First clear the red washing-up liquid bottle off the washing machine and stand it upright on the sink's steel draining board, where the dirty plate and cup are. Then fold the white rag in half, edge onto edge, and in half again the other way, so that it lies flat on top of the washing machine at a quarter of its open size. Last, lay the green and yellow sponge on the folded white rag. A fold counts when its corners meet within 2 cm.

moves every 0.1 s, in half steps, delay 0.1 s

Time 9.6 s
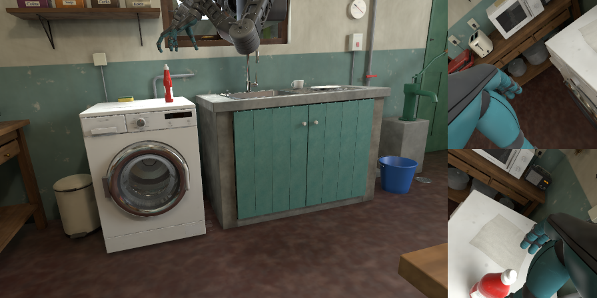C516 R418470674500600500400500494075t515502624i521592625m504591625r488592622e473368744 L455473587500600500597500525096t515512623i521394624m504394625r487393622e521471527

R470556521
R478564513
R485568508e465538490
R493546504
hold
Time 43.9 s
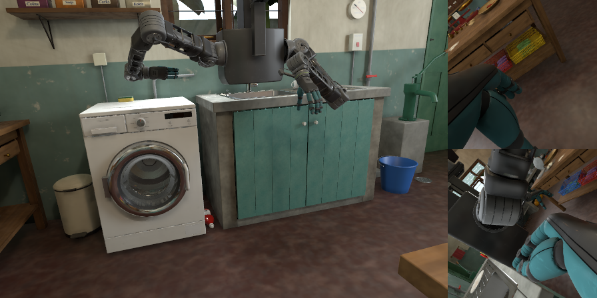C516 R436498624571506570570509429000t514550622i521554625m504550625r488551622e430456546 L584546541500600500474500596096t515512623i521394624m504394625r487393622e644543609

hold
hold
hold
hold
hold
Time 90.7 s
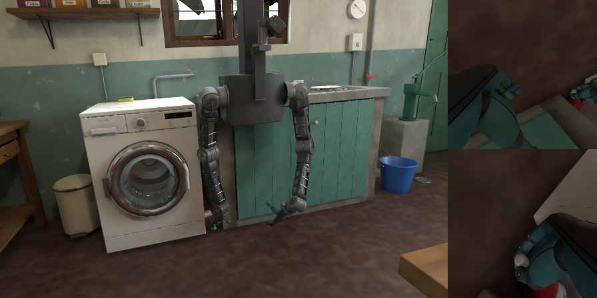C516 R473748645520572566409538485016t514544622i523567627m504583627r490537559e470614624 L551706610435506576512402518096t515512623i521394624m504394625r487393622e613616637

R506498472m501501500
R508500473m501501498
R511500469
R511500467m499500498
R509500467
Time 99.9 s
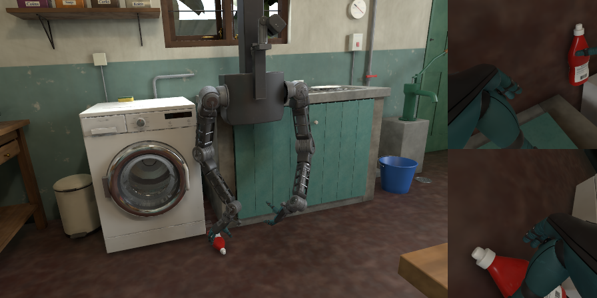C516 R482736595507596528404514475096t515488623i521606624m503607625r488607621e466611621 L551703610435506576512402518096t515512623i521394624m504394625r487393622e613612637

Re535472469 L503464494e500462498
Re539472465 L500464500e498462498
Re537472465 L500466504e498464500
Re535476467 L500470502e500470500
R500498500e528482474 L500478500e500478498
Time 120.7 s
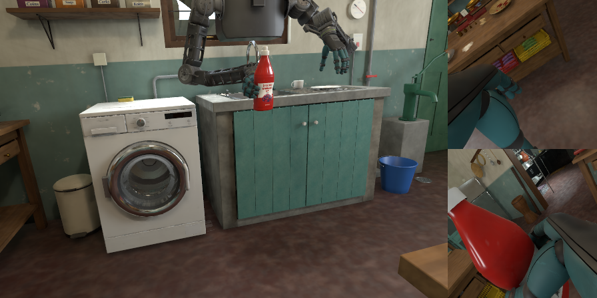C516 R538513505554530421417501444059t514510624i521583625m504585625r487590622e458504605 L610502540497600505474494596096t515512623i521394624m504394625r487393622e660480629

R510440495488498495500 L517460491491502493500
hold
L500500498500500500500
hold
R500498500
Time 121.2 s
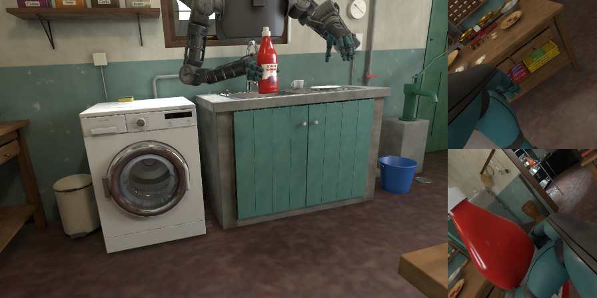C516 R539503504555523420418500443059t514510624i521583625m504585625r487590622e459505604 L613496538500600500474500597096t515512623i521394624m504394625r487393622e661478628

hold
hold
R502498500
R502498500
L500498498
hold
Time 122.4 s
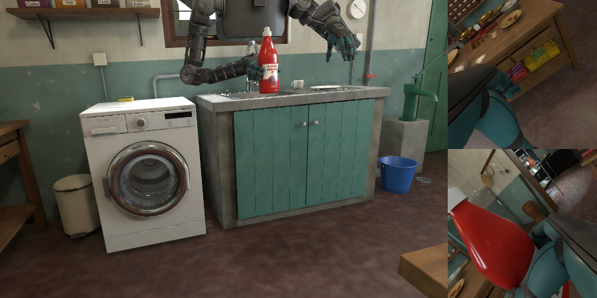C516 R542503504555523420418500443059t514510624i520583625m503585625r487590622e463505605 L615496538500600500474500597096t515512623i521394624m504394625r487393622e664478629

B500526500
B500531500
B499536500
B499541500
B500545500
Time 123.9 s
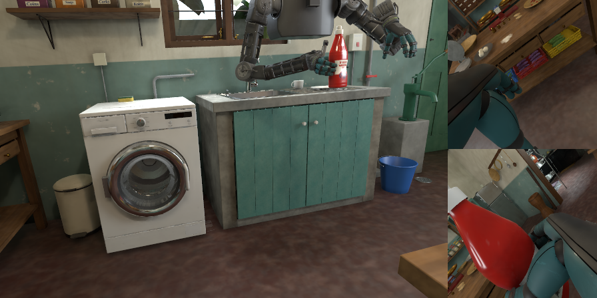C516 R618503525555523420418500443059t514510624i520583625m503585625r487590622e541505626 L691496559500600500474500597096t515512623i521394624m504394625r487393622e743478650

B499577499
B500578499
B500579500
B499579500
Rt505539491m501488498r500494500 B499579500
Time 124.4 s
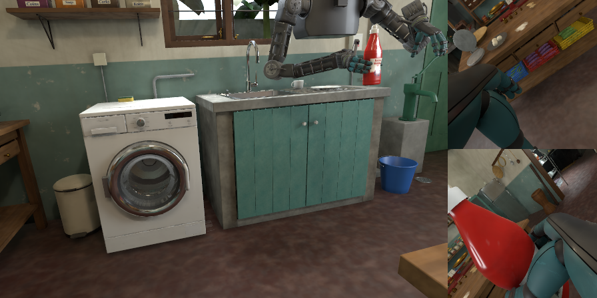C516 R657503535555523420418500443059t514510624i520583625m503585625r487590622e580505637 L730495569500600500474500597096t515512623i521394624m504394625r487393622e782478661

B499578500
B500577500
B500575500
B499574500
B499572500
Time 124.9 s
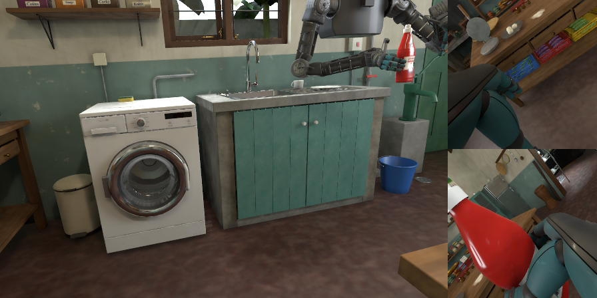C516 R695503546555523420418500443059t515510624i520583625m504585625r487589622e618505648 L768495580500600500474500597096t515512623i521394624m504394625r487393622e820478671

B500569500
B500566500
B499564500
B499561500
B500557500
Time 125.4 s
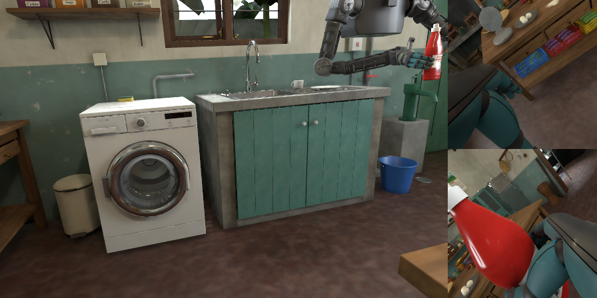C516 R729503555555523420418500443059t515510624i520583625m504585625r487589622e651505657 L802495589500600500474500597096t515512623i521394624m504394625r487393622e853478680

B500552500
B499548500
B500544500
B500540500
B500535500
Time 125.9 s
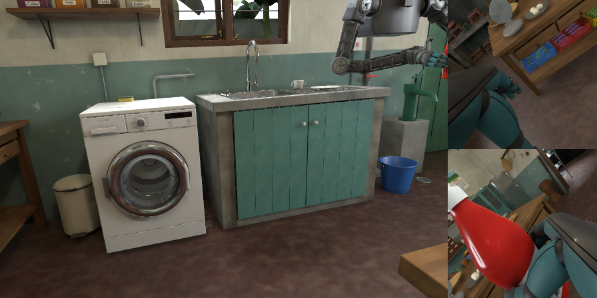C516 R754503562555523420418500443059t515510624i520583625m504585625r487589622e675505663 L827496596500600500474500597096t515512623i521394624m504394625r487393622e877478686

B500529500
B500524500
B499519500
B500514500
B500509500
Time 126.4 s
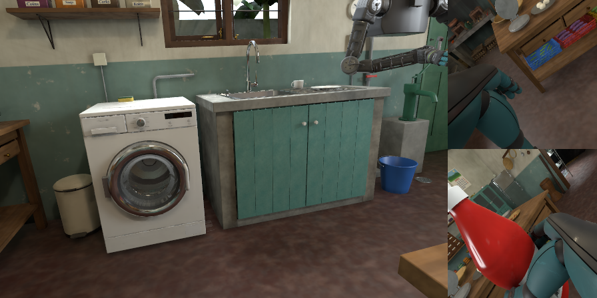C516 R766503565555523420418500443059t515510624i520583625m504585625r487589622e686505666 L840495599500600500474500597096t515512623i521394624m504394625r487393622e888478690

Rt503539490
B500501497
B500499491
B500500485
B500500479
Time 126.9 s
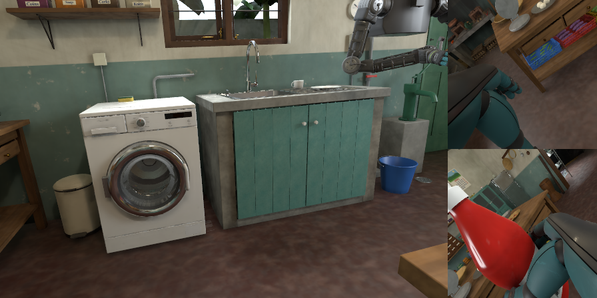C516 R766503566554523419417500445059t515510624i520583625m504585625r487589622e687505668 L839495598500600500476500597096t515512623i521394624m504394625r487393622e889478687

B500500473
B500500467
B500500461
B500500456
B500500451
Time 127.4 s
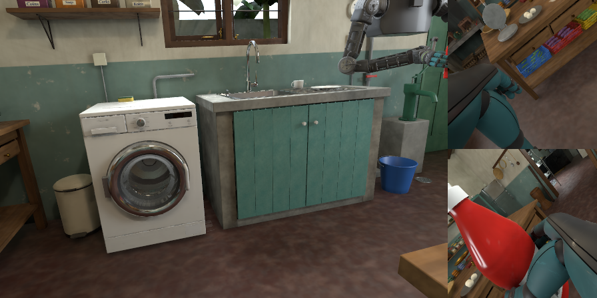C516 R751503566545523413411500454059t515510624i520583625m504585625r487589622e684505678 L828495590500600500487500599096t515512623i521394624m504394625r487393622e887478672

B500501446
B500500441
B500500436
B500500432
B500500428
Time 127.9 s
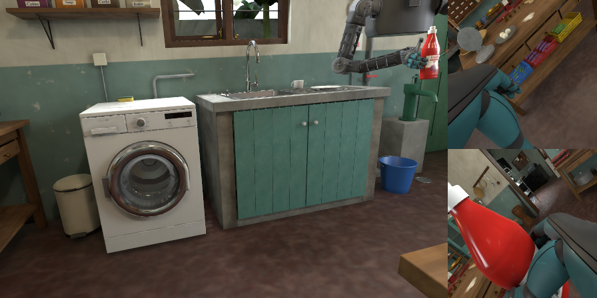C516 R725503572526523406404500474059t515510624i520583625m504585625r487589622e683505696 L805496580500600500508500600096t515512623i521394624m504394625r487393622e880478646

B500500424
B500500421
B500500418
B500500416
B500500414
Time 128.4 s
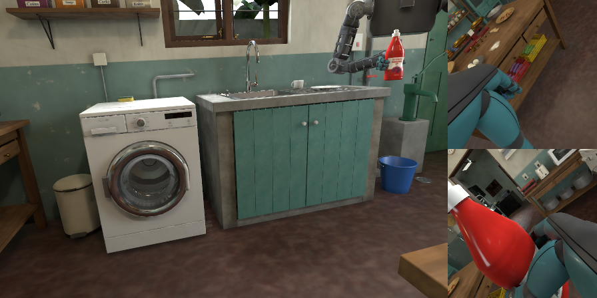C516 R693503588499523403400500501059t515510624i520583625m504585625r487589622e687505719 L772496573500600500535500594096t515512623i521394624m504394625r487393622e862478615

B500500413
B500500411
Rt502539491 B500500410
B500500409
B500500410
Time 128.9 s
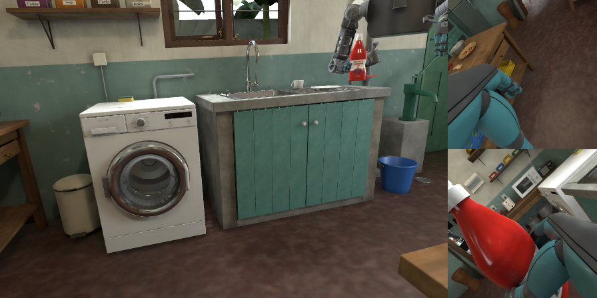C516 R664503616468523408406500533059t514510624i520583625m504585625r487590622e699505742 L734496577501600500563500578096t515512623i521394624m504394625r487393622e832478589

B500500410
B500500411
B500500412
B500500414
B500500416
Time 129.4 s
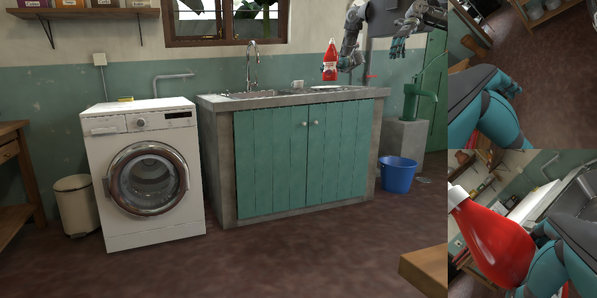C516 R644503652441523423421500561059t514510624i520583625m504585625r487590622e717505761 L699496592501600500584500554096t515512623i521394624m504394625r487393622e796478573

B500500418
B500500421
Rt505539491 B500500424
B500500428
B500500432
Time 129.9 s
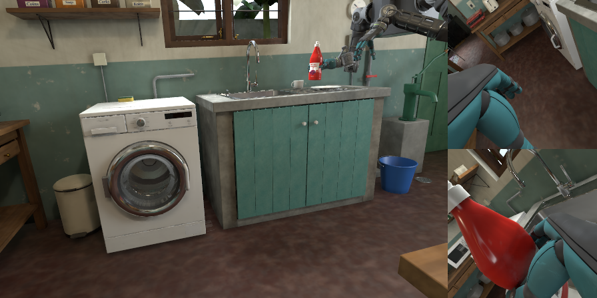C516 R637503688421523443441500581059t514510624i520583625m504585625r487590622e738505771 L673496615500600500596500528096t515512623i521394624m504394625r487393622e761478569

B500500437
B500500441
B500500445
B500500450
B500500456
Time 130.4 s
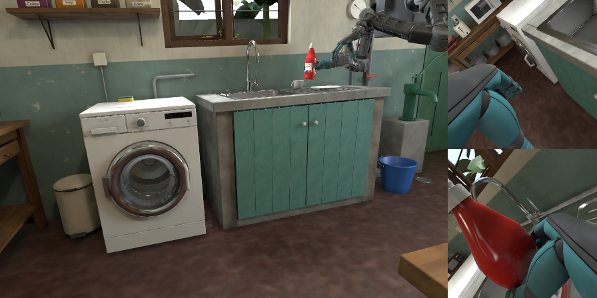C516 R639503715411523461460500592059t514510624i520583625m504585625r487590622e755505775 L658496637500600500600500506096t515512623i521394624m504394625r487393622e735478573

B500500462
B500500467
B500500472
B500500478
B500500485
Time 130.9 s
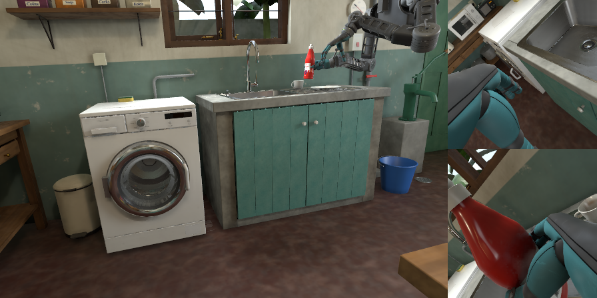C516 R643503731407523473472500596059t514510624i520583625m504585625r487590622e764505776 L652495651500600500600500494096t515512623i521394624m504394625r487393622e722478577

B500500491
hold
hold
hold
E497500
E484503
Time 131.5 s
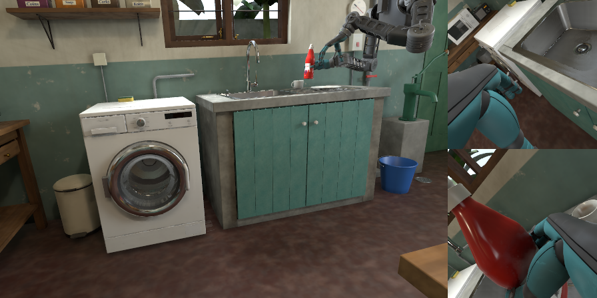C516 R644503733406523475474500597059t514510624i520583625m504585625r487590622e765505776 L651495653500600500600500492096t515512623i521394624m504394625r487393622e720478577

E459507
E428513
E397519
E370523
E350527
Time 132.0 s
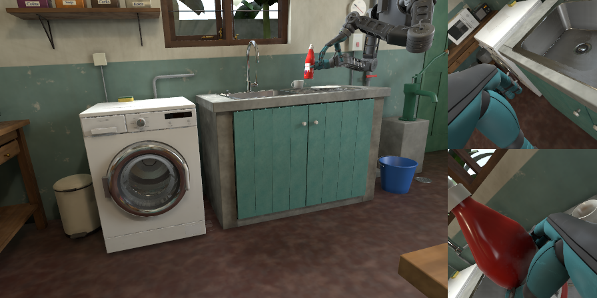C516 R644503733406523475474500597059t514510624i520583625m504585625r487590622e765505776 L651495653500600500600500492096t515512623i521394624m504394625r487393622e720478577

E336529
E331530
E334530
E345528
E364525
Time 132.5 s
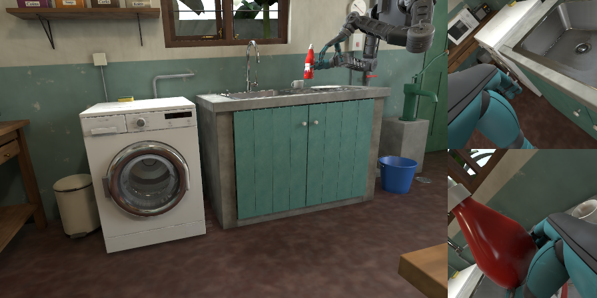C516 R644503733406523475474500597059t514510624i520583625m504585625r487590622e765505776 L651495653500600500600500492096t515512623i521394624m504394625r487393622e720478577

E390520
E421514
E454508
Rt506539491m499489498
hold
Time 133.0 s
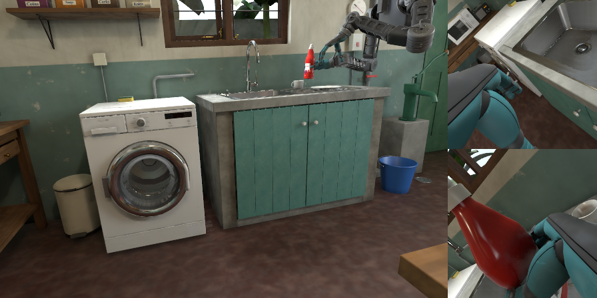C516 R644503733406523475474500597059t514510624i520583625m504585625r487590622e765505776 L651495653500600500600500492096t515512623i521394624m504394625r487393622e720478577

hold
hold
hold
hold
R496514501504500499500t503539491m501489499
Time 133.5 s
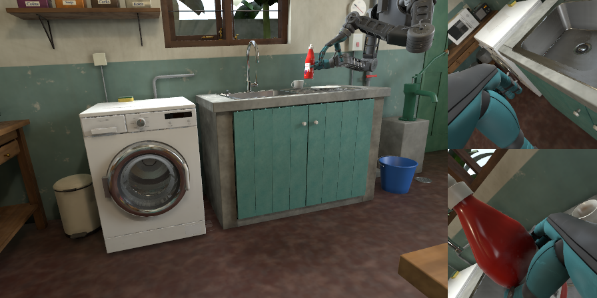C516 R644503733406523475474500597059t516511624i520583625m503585625r487589622e765505776 L651495653500600500600500492096t515512623i521394624m504394625r487393622e720478577

R492532501508500497500
R490538501509500495500
R492534501509500495500
R494534502509500497500
R497536499509500497500t502539491m500489498
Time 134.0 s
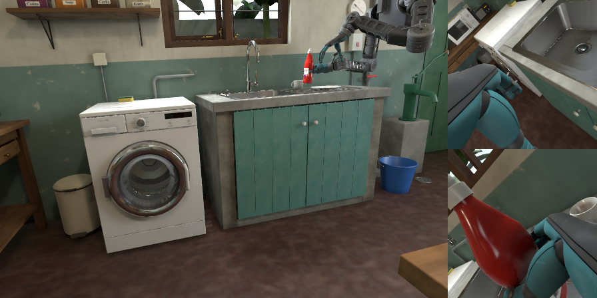C516 R642512734407527477474494596058t516511624i520583625m504585625r487589622e764505775 L651495653500600500600500492096t515512623i521394624m504394625r487393622e720478577

R497538499
R499540498e494500502
R501540502
R501536504
R503522503
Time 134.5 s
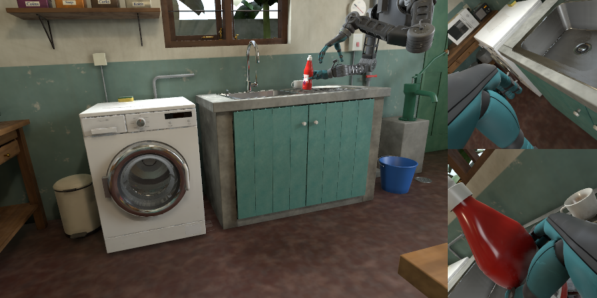C516 R642523734407529477474492596059t515510624i520583625m504585625r487589622e763505775 L651495653500600500600500492096t515512623i521394624m504394625r487393622e720478577

R502508499
hold
hold
R500502500
R502506499
R502510499
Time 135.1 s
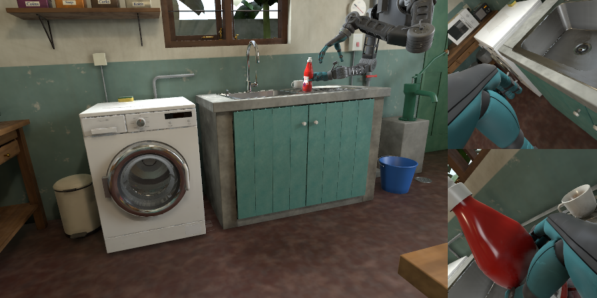C516 R642524734407529477474492596058t515511624i520583625m504585625r487589622e764505775 L651495653500600500600500492096t515512623i521394624m504394625r487393622e720478577

R501512497
R501510497
Rt499538490r500494500
hold
hold
R503508497t497529495i500483499m500492499r500496500
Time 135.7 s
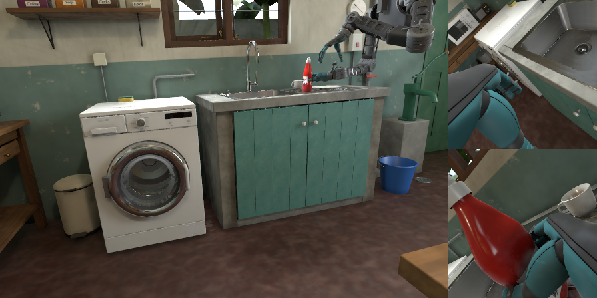C516 R642525734407528477474492596058t518511624i521584625m504585625r487588621e764505775 L651495653500600500600500492096t515512623i521394624m504394625r487393622e720478577

Rt499510499i500494500m500497500r500499500
Rt500499500i500501500m500501500r500501500
Rt500497500i500502500m500503500r500503500
Rt499495500i500504500m500505500r500505500
Rt498482499i500515500m500516500r500516500
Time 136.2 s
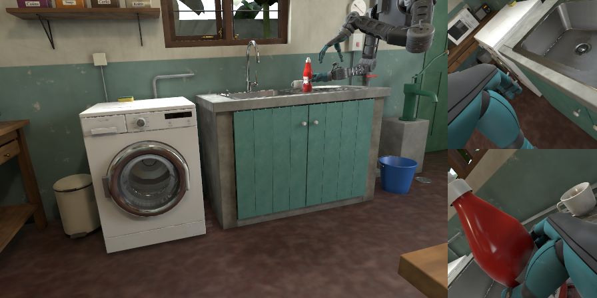C516 R642526734407529477474492596066t519508624i521588625m504589625r487592621e764505774 L651495653500600500600500492096t515512623i521394624m504394625r487393622e720478577

Rt497478498i500522497m500520499r500512500
Rt498484498i500514498m500514499r500508500
Rt499494499i500504499m500505500r500504500
Rt499500500
hold
hold
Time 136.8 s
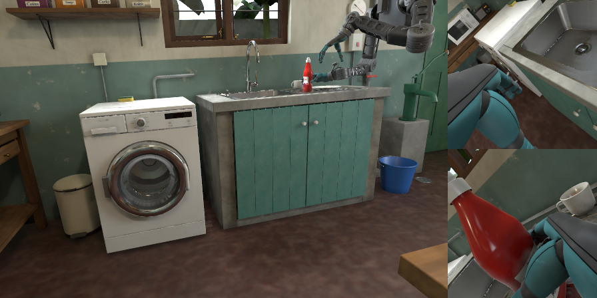C516 R642526734407529477474492596096t515488623i521606624m504607625r487607622e764505774 L651495653500600500600500492096t515512623i521394624m504394625r487393622e720478577

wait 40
R511498502
R524494507
R537486510
R545480514
R555476517
R560472519
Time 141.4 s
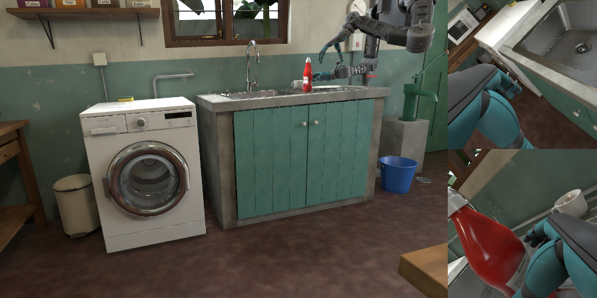C516 R650523736407529477474492596096t515488623i521606624m504607625r487607622e772503779 L651495653500600500600500492096t515512623i521394624m504394625r487393622e720478577

R562468519e546478539
R557466516
R537478508
R513492502
hold
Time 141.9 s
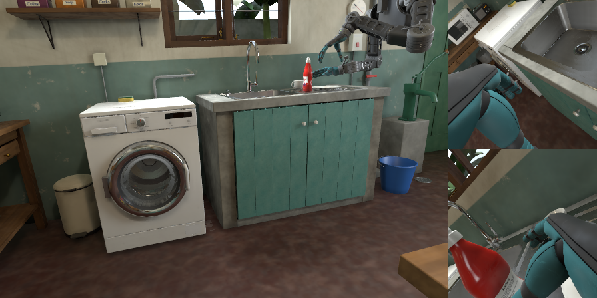C516 R663516740407529477474492596096t515488623i521606624m504607625r487607622e781499786 L651496653500600500600500492096t515512623i521394624m504394625r487393622e720478577

hold
hold
hold
R500500500
R500496500 L500496500
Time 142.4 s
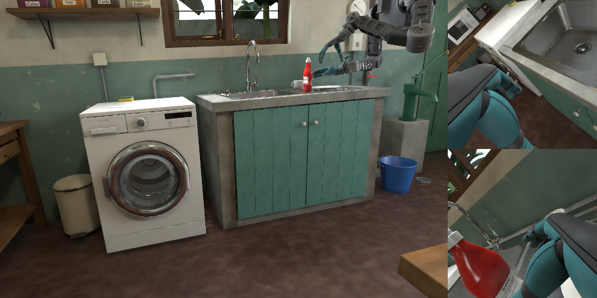C516 R663516739407529477474492596096t515488623i521606624m504607625r487607622e780499786 L651495653500600500600500492096t515512623i521394624m504394625r487393622e720478577

R500486500e501486502 L500488500e500488500
R500474500e499474503 L500474500e500474500
R500464500e500462500 L500464500e500462500
R500456500e500458500 L500454500e498458501
R500446500e502454499 L500444500e494454502
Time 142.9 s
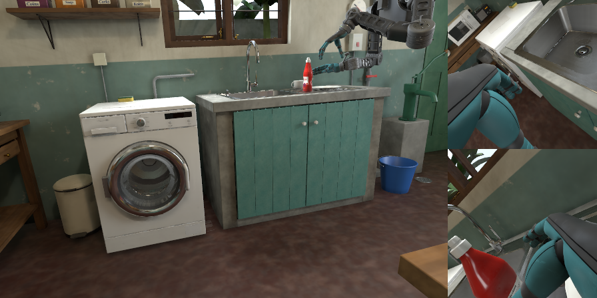C516 R663508739407529477474492596096t515488623i521606624m504607625r487607622e780492786 L651488653500600500600500492096t515512623i521394624m504394625r487393622e720472578

R500446500e501454502 L498446501e496454501
R500452500e500456500 L500454500e498456501
R500456500e500458500 L502458499e500458500
R500460500e500458500 L502460499e500458500
R500460500e500456500 L500458500e500458500
